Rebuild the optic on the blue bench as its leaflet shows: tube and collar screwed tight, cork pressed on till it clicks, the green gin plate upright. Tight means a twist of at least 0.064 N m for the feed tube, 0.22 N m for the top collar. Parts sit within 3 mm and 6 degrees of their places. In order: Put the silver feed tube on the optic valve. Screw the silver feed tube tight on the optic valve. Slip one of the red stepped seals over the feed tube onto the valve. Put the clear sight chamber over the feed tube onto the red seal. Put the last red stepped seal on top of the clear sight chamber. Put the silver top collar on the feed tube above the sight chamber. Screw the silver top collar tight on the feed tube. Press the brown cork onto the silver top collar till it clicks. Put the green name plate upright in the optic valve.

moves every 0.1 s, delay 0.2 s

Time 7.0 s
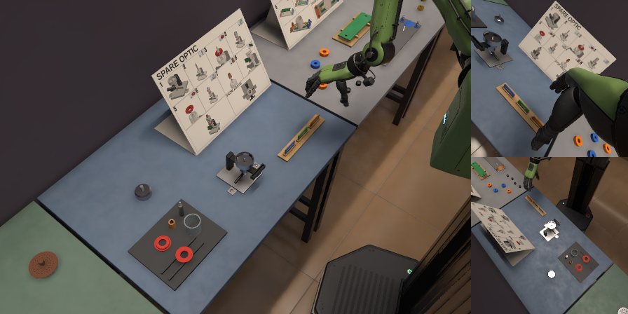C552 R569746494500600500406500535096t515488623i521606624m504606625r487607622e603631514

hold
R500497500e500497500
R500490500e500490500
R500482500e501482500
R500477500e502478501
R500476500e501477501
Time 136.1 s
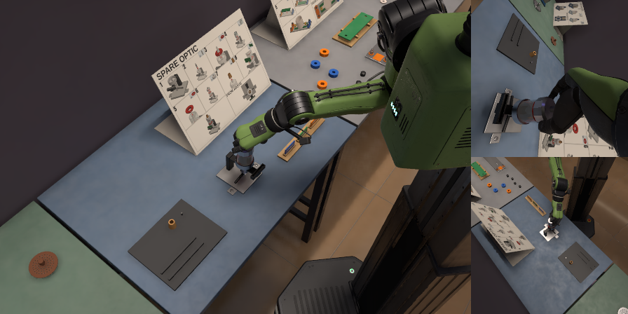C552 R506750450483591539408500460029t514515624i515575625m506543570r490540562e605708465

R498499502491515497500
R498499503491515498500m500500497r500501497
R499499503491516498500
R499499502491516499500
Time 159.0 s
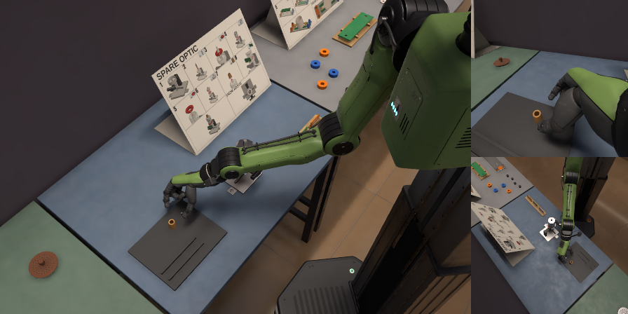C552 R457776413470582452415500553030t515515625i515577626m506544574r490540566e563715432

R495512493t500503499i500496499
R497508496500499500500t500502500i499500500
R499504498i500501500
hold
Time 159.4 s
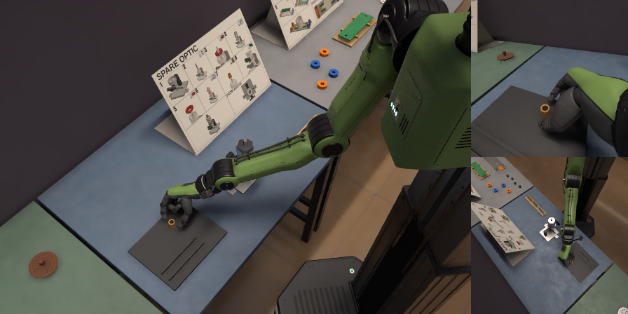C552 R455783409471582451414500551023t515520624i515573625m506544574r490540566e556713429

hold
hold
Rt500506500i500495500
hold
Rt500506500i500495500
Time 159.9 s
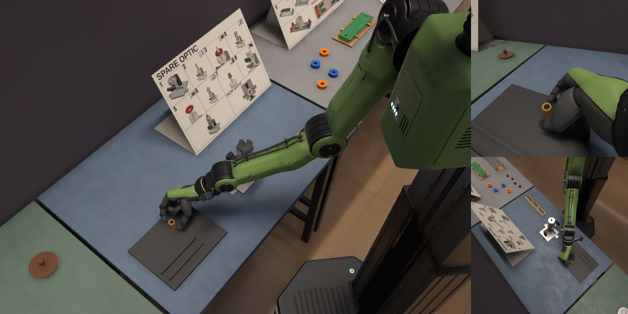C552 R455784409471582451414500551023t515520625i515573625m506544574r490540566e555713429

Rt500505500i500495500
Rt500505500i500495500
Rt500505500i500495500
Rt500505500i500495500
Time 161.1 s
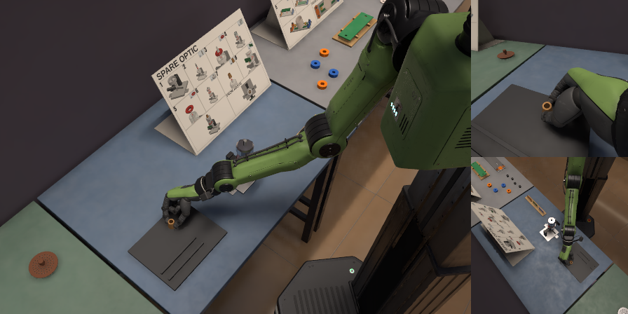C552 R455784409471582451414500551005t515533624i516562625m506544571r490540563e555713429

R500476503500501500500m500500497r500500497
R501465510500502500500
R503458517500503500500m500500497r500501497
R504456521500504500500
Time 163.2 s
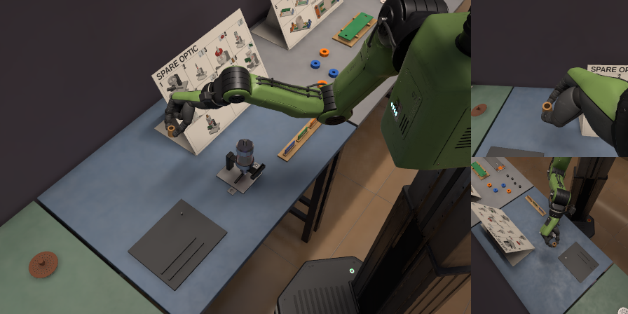C552 R459719440457582462433500574006t515533624i515562625m507545563r490542556e563712455

B471500496
R505498500500500500500 B457500495
B447500495
R505497500 B441500493
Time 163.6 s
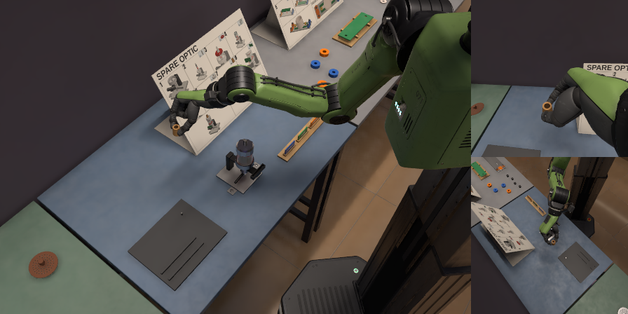C552 R464720442458582463434500575006t515533624i515562625m507545563r490542556e569712456

B440500491
B444500491
B452500492
B463500494
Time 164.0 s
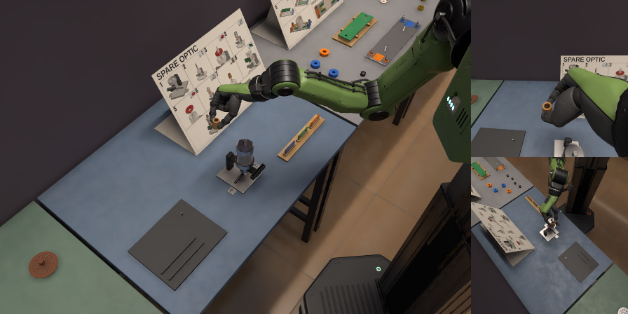C552 R491719448456582463436500577006t515533624i515562625m507545563r490542556e594712459

B478500496
hold
hold
hold
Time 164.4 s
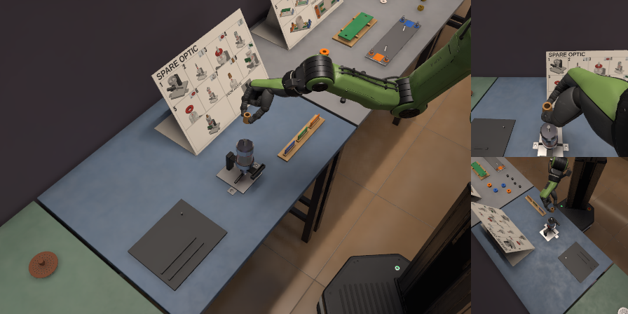C552 R509719451455582464437500578006t515533624i515562625m507545563r490542556e611712461

hold
hold
hold
hold
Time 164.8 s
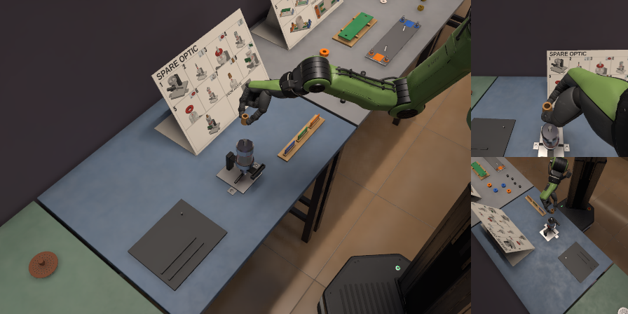C552 R507720451456582464437500578006t515533624i515562625m507545563r490542556e611712461

hold
R497512500500499500500
R497523499500498500500
R497533499500497500500
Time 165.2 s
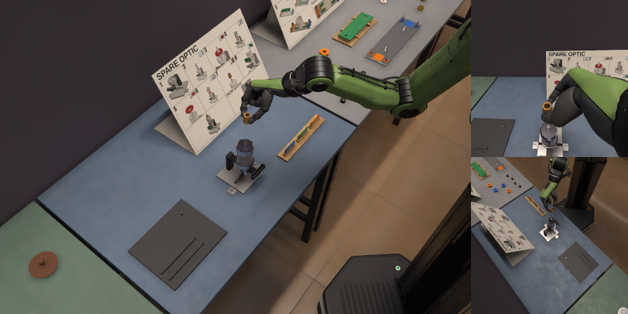C552 R508719451456582464437500578006t515533624i515562625m507545563r490542556e611712461

R496537499500497500500
R497533499500498500500
R498523500500499500500
R499512501
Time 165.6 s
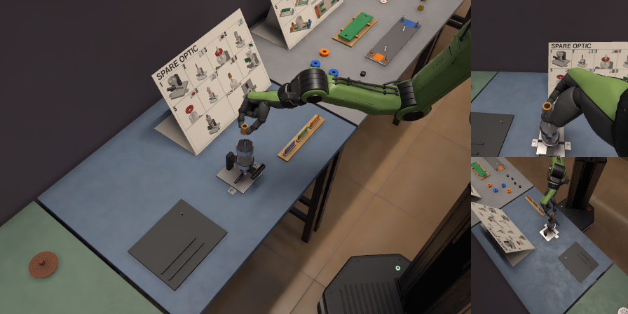C552 R506732451457582463434500575006t515533624i515562625m507545563r490542556e614713459

hold
R501500500
hold
hold
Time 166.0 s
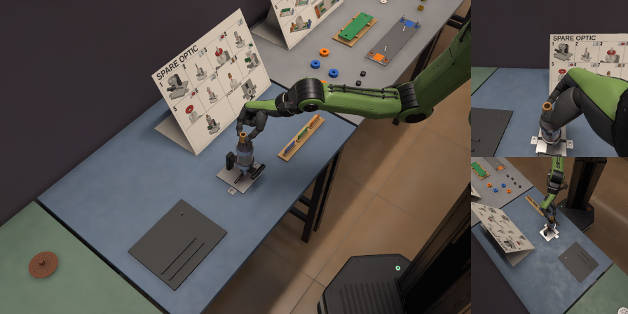C552 R506738451458582462433500575006t515533624i515562625m507545563r490542556e615713459

R501501500
R503503501
R504504501
R503504501
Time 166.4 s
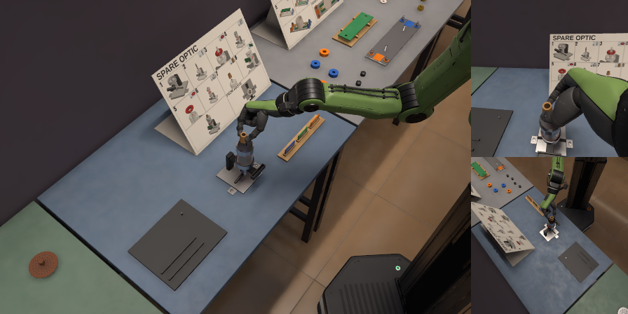C552 R506739451458582462433500575006t515533624i515562625m507545563r490542556e616713459

R502505501
R501506500500499500500
R500506500
R500506500
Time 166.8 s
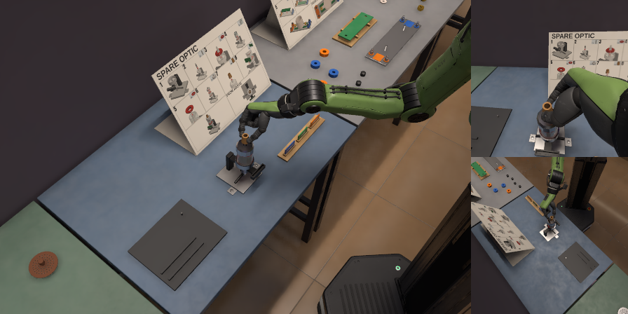C552 R507741452458582462433500574006t515533624i515562625m507545563r490542556e618714459

R500506500
R500506500
R500506500
R500505499
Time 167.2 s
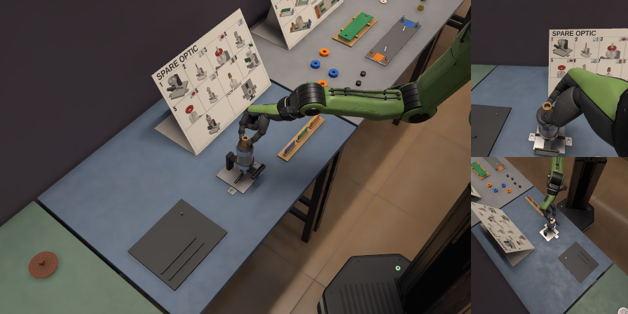C552 R507743452458582462433500574006t515533624i515562625m507545563r490542556e618714459

R501504500
hold
R500503500
hold
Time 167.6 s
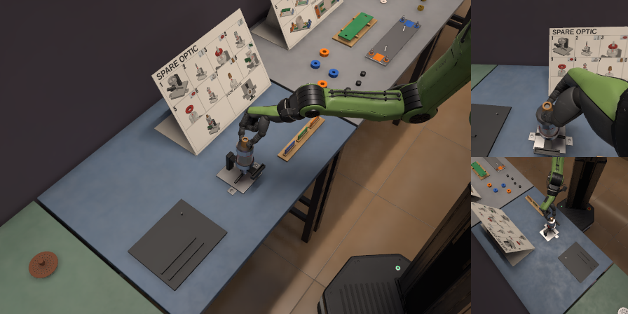C552 R507744452458582461433500574006t515533624i515562625m507545563r490542556e618714458

Rt502514496i502488496r500501500
R500502500t501505499i501495499
Rt500499500i500501500r500499500
R500501500t500498500i500502500r500499500
Rt500497500i500503500
Rt500496500i500504500
R501500500t500495500i500505500m500499504r500499504
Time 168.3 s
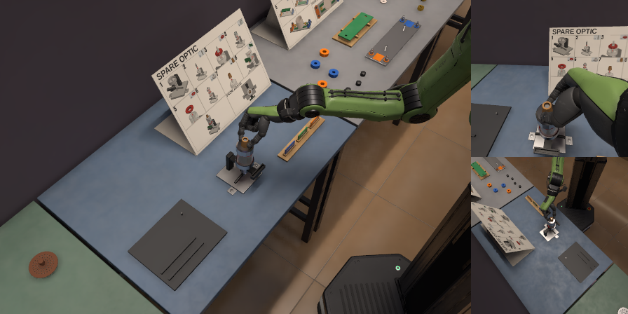C552 R507745452458582462433500574009t516531624i516564625m507545563r490542556e618714458

R505495504500501500500i500503500m500500506r500499505
R512491510500503500500m500500506r500498506
R523497520500505501500t499499500m499500506r500499506
R533509529500505501500m500500502
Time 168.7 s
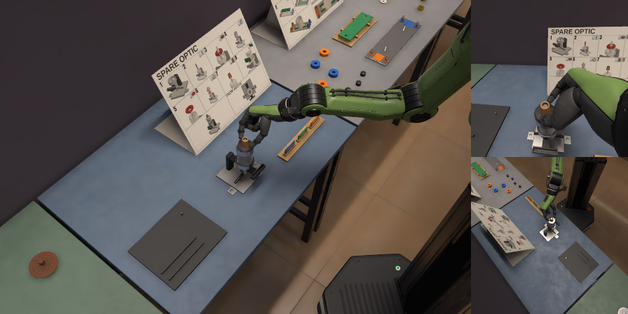C552 R508743453458582462434500575016t516526624i516569625m507544568r490541560e619714459

R539515534500505501500m500500502
R540516535499505501500t500499500i499500500m500500502
R540516535m500499503r500500501
R539516535m500500502
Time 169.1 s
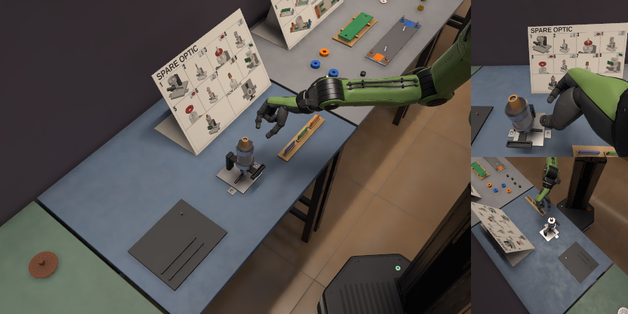C552 R522747465454582465439500579016t515525624i516569625m507544572r490540565e631711471

R538516536500498501500m500500501
R538516536500495501500
R538516536500492501500
R537515535499489500500
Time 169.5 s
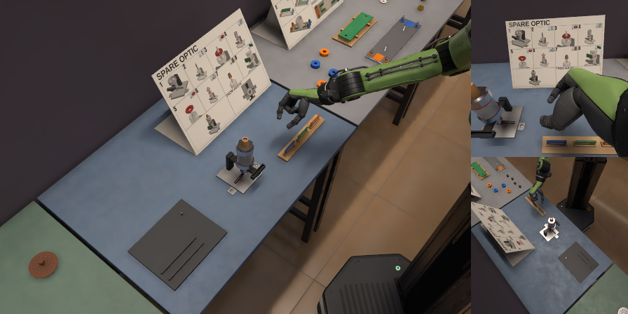C552 R539754480453581464439500579017t515524624i515569625m507544574r490540566e646699488

R535515533499487500500
R533515532500486500500
R531518530500490501500
R529520527499495501500
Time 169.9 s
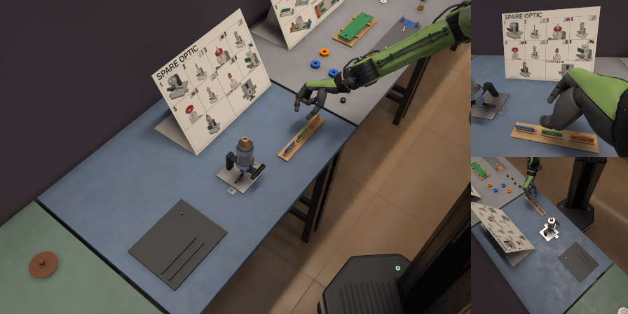C552 R554760495460580456426500568017t515524624i515569625m507544574r490540566e653683503

R518519514499500500500
R505517502500505500500
R497510496
R497504497
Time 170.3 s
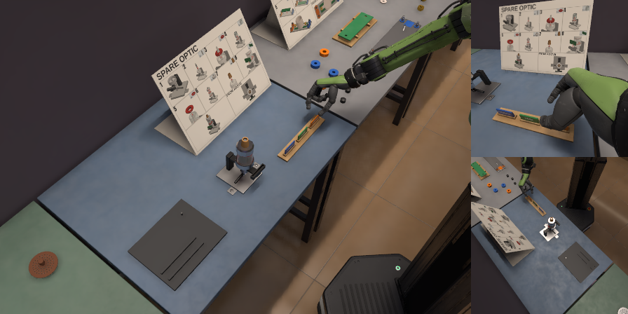C552 R564768504462580453423500564017t515524624i515569625m507544574r490540566e654681504

hold
hold
R497508496500504500500t500503500i500497500
R493517490500507500500t500505500i500496500
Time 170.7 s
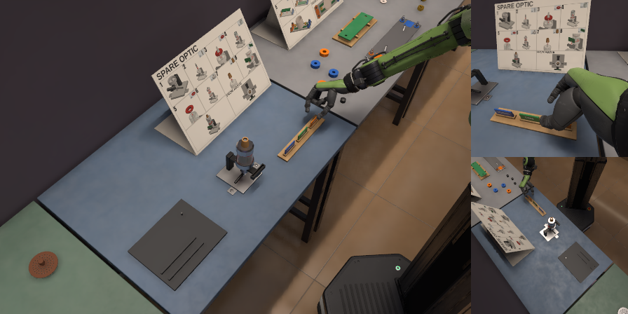C552 R563770503460580455425500566017t515524624i515569625m507544574r490540566e655684501

R491522487500507500500i500495500
R490522488501506500500t501504499i501496499r500500499
R491520490500505500500t500501500i500498500r500501500
R493515493500503500500t500504499i500496499r500500499
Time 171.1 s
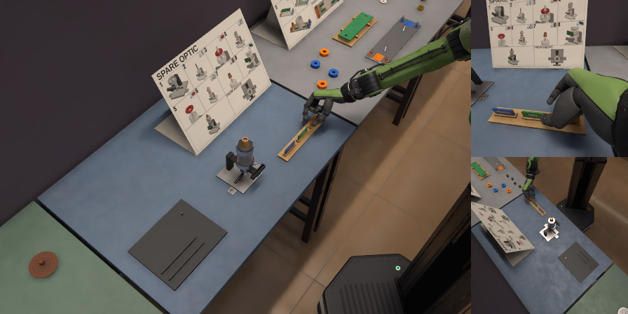C552 R560777499456580458431500572010t515529624i515565625m507544574r490540566e654692494

R497508497t500508498i501491498m500500497r500500497
Rt500501500i500499500m499500500r500500501
R500500500t500496501i500504501m500500501
Ri499506502m500500502r500500502
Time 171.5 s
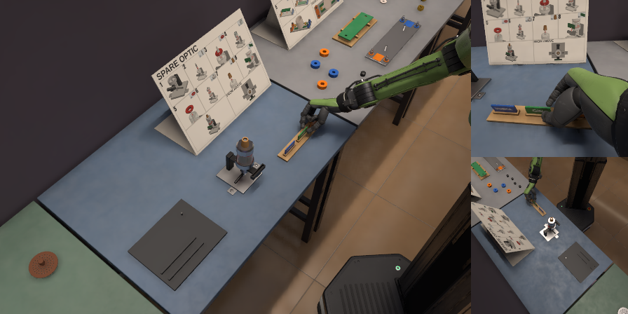C552 R558783497455580460433500574001t515535623i516558624m507544572r490540564e651698488

Rt500501501i500499501
Rt500504500i500496500
Rt500505500i501494500
Rt500505500i501495500
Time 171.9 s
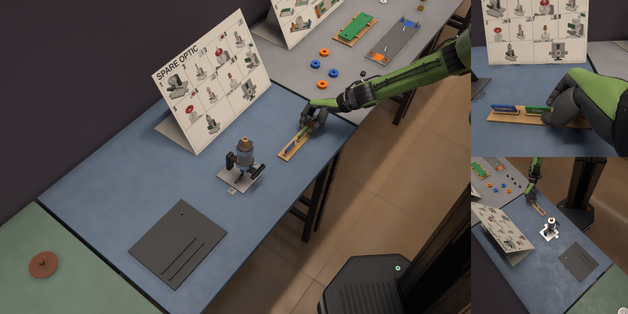C552 R558783497455580460433500574006t515531624i516562626m506544574r490540566e651698488

Ri501495500
Rt500504500i500494500
Rt500504500i500495500
Rt499505500i500495499
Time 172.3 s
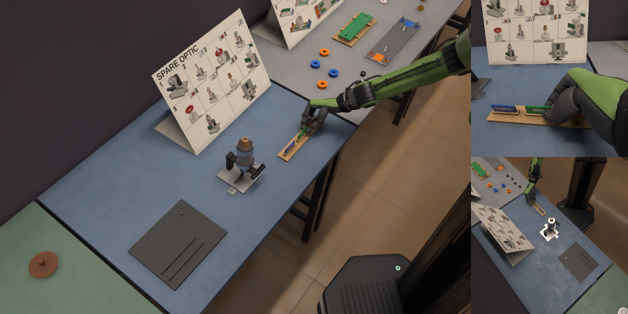C552 R558783497455580460433500574000t515537624i517556626m506544574r490540566e651698488

Rt500506498i501492497m500500499r500500499
Rt502514494i503485493m500500497r500500497
Rt503520491i504479490
Ri504481491m500500497r500500497
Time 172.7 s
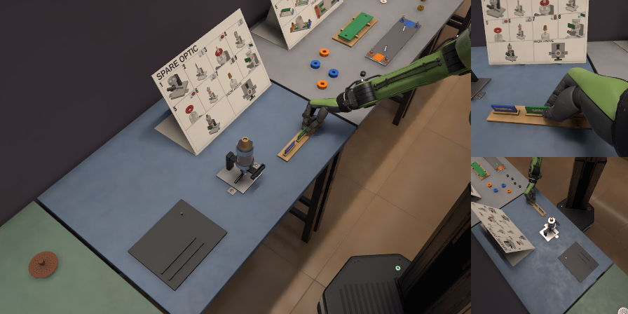C552 R558782497455580460433500574000t515538624i517552626m506544573r490540565e651698488

Rt502519492m500500497r500500497
Rm500500497r500500497
Rm500500497r500500497
R500498500
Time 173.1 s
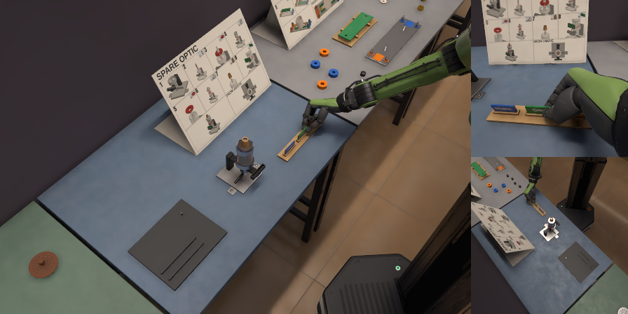C552 R558783497455580460433500574000t515539624i516552625m506544570r490540561e651698488

R500490501m500500497r500501497
R498480499500498499500
R489474487500499499500m500500497r500501498
R480474473501501498500
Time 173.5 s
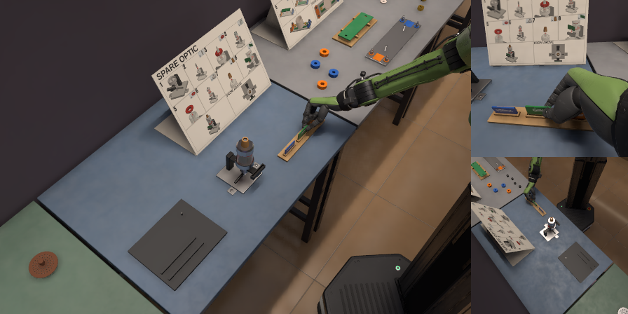C552 R558780497456580460433500574000t515539624i516552625m506544566r490541558e652697489

R474476463501503498500t503519492m500501498r500501499
R472478459501503498500
R471479458501503498500
R471479458500502498500
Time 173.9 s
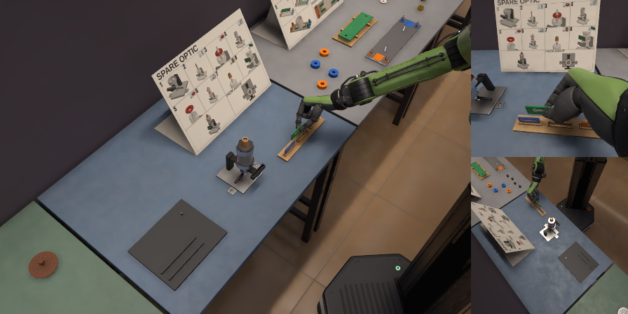C552 R549769486457581461434501575000t515539624i516552625m506545564r490542556e653696490

R470479459500501497500
R469480459501499497500
R468481459501497497500
R468484460500496497500
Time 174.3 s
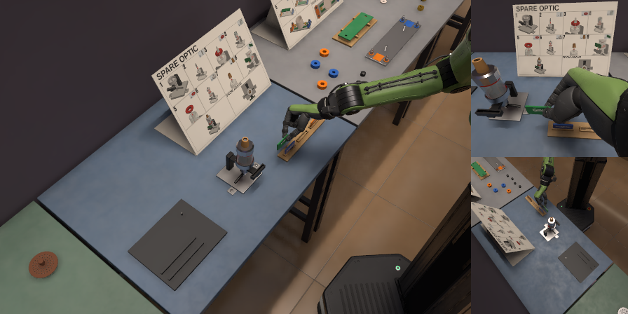C552 R537760469459583463437503577000t515539624i516552625m506545563r490542556e646706478

R469493463500494497500
R472503468500493498500
R479511479500495499500
R486513490500497499500
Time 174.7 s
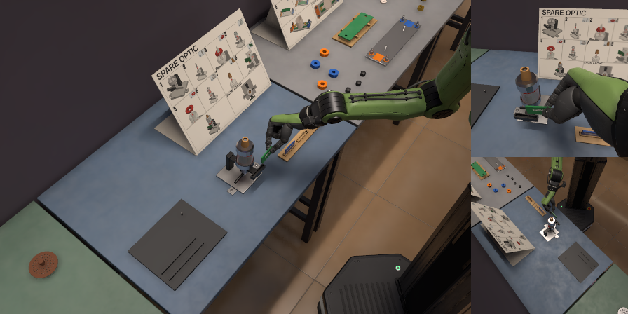C552 R522756451466586461431505572000t515539624i517552625m506545563r490542556e631715459

R494508496500498500500
R499503499
hold
hold
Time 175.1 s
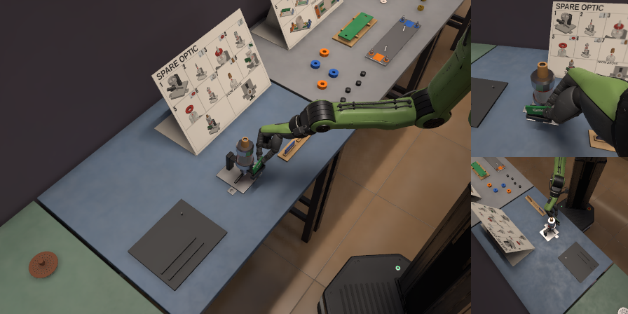C552 R519760448467586461429505570000t515539624i517552625m506545563r490542556e627716456

R499501500499502499500
R498503501498503498500
R499504500
R500504500499501499500
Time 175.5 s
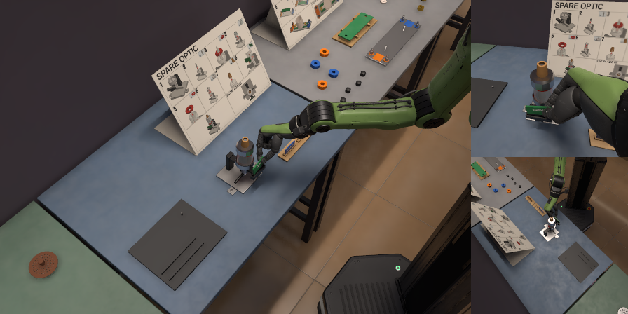C552 R519761448467586460430507571000t515539624i517552625m506545563r490542556e626716456

R500504500
R500503500
R499502499
R499502499
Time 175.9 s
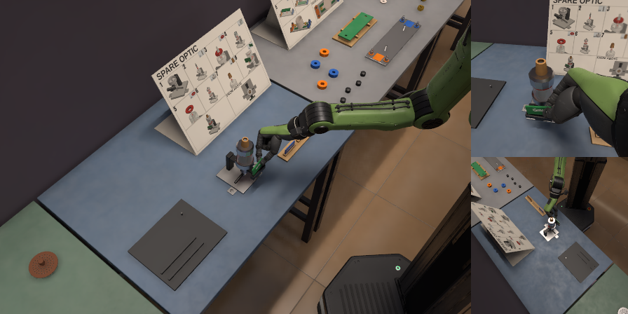C552 R518762448468586460431508572000t515539624i517552625m506545563r490542556e626716455

R499501498
R499501498500500501500
R501502499498501502500
R503504500496503503500
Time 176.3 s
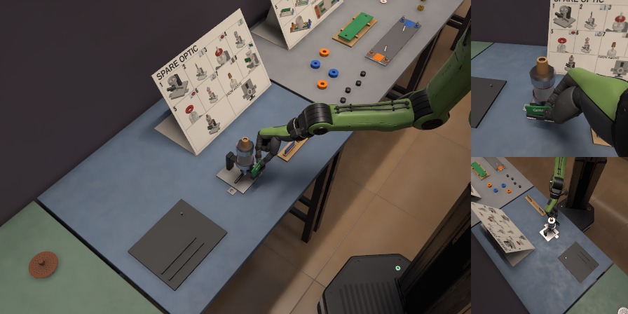C552 R518763448468586459431508572000t515539624i516552625m506545563r490542556e625716455

R503506501495504504500
R502505501496503504500
R502504501497502502500t504519492i503482492m500500499r500501499
R501503501498502501500
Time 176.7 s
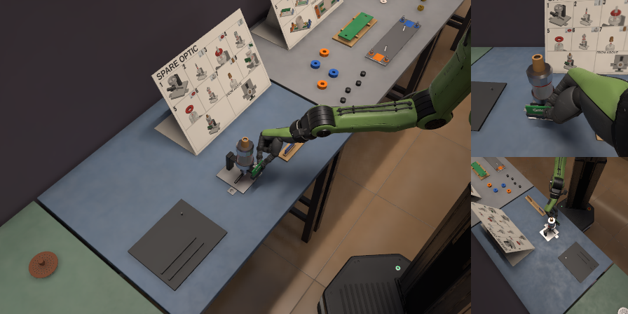C552 R519764448462582456433509574000t515539624i516552625m506545563r490542556e627716455

hold
hold
hold
Ri500481491
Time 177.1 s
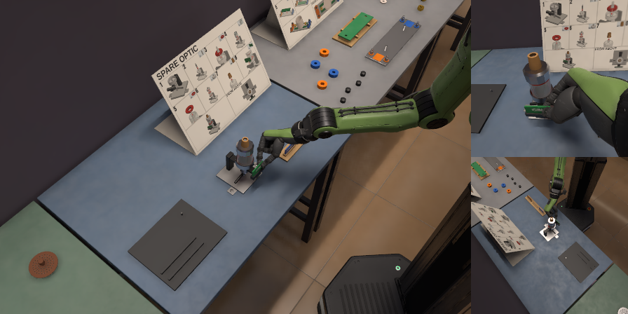C552 R519765448460580455435510575000t516540624i520552626m506545562r490543555e629716455

hold
R500500499t503515495i500485494
Rt503512496i500488496
R501500499t503510497i500490497
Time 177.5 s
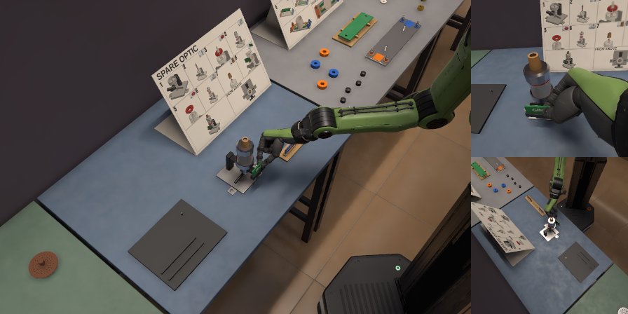C552 R519765448460580455435509575000t516540624i518552625m506545562r490543555e628716455

R501500499t503508497i500491497
Ri501492497
Rt503507498i501493498m500500501r500500501
Rt503507498i501494498
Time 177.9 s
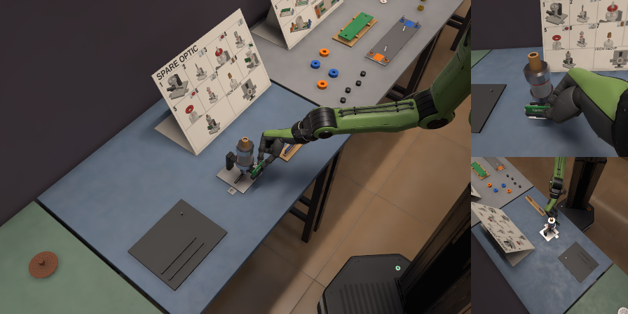C552 R519765448460580455435510575000t516539624i517553626m506545562r490543555e629716455

Rt502506498m500500502r500499502
hold
R501500499i500496498m500499502r500499502
Rt502507498i500497499
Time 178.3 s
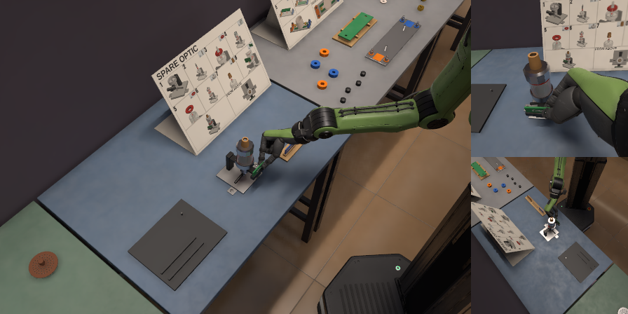C552 R519765448460580455435510575000t516537624i517552626m506545564r490543557e629716455

Rm500500502
Ri500498499m500500501r500500501
hold
hold
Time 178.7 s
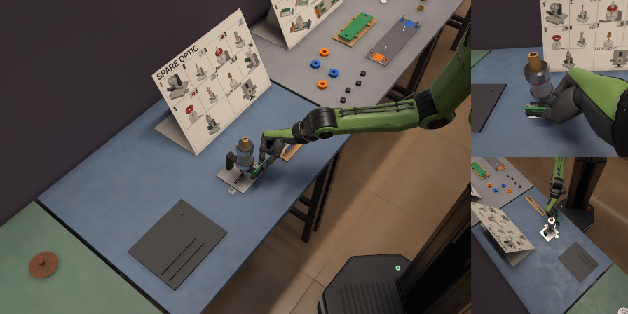C552 R520765448460580455435510575000t515537624i517551626m506544566r490542558e629716455

R500500499m500500501
R499500500
hold
hold
hold
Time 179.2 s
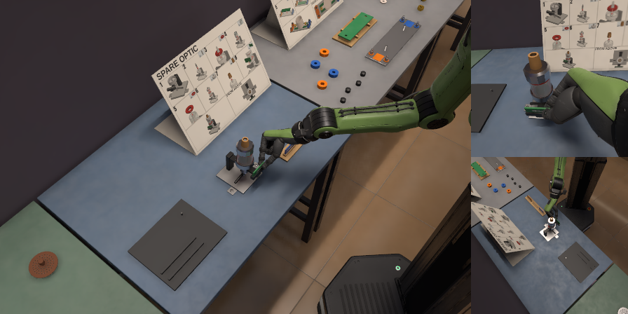C552 R519765448460580455435510575000t515537624i517551625m506544567r490542559e629716455

Rt501503499i500499500
Rt501500500i500501500
Rt500499500i500502500
Rt500497500i499503501
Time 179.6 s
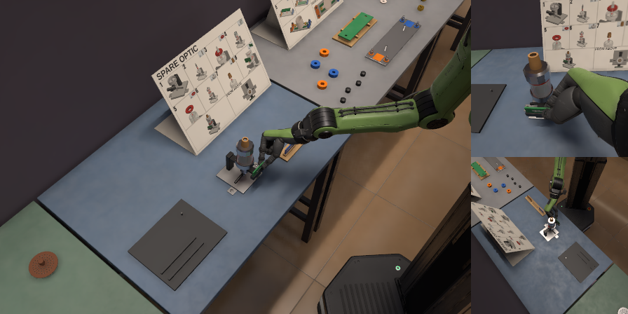C552 R519765448460580455435510575000t515537624i517552626m506544567r490542559e629716455

Rt500497500i499505501
Rt501494500i498515502m500500502r500499502
Rt500496500i499510500m500499504r500499504
Rt500499500i499507500m500499505r500499505
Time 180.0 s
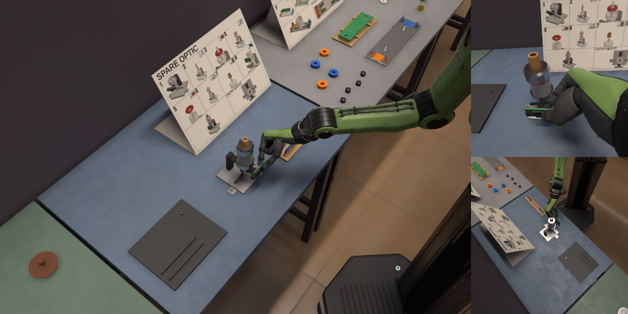C552 R519765448460580455435510575000t515533625i516553626m506544567r490542559e629716455

Rt500503500i500500498m500500504r500499504
hold
R500497500m500500502r500500502
R501491501r500500501
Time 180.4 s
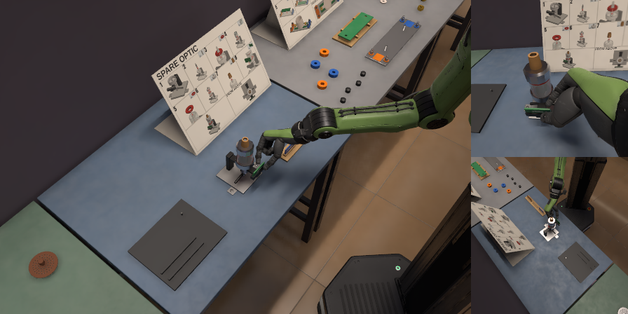C552 R519765448460580455435510575006t515531625i515560626m506544573r490540565e629716455

R504486503500501500500
R508484507500502500500
R509486509500503500500
R509490509
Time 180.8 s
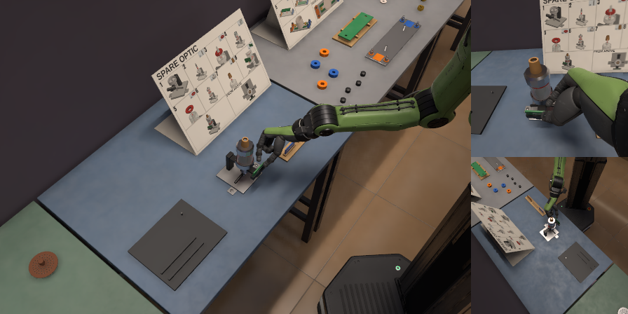C552 R520762448460580456435509576004t515533625i515560626m506543574r490540566e630716456

R506494506500501500500
hold
hold
hold
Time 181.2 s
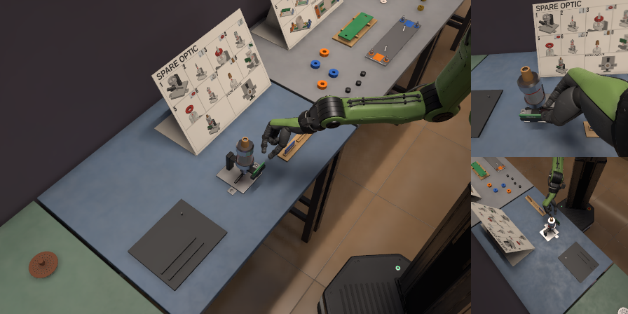C552 R523757452458580457438509578004t515533625i515560626m506543574r490540566e633714461

hold
hold
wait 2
R494505495500499500500t500497500i500504500
R489511490500498500500
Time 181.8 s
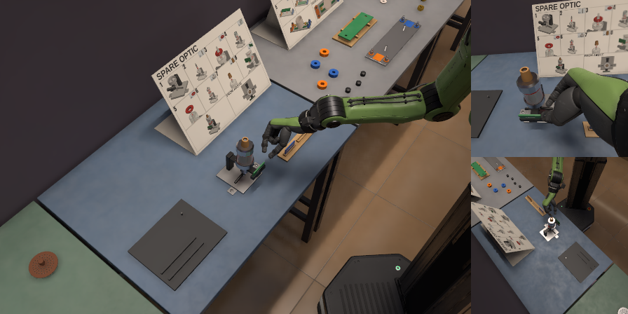C552 R523757452458580457438509578004t515533625i515560626m506543574r490540566e633714461

R489514489500498500500
R492513492500498500500
R496512496
R499510499
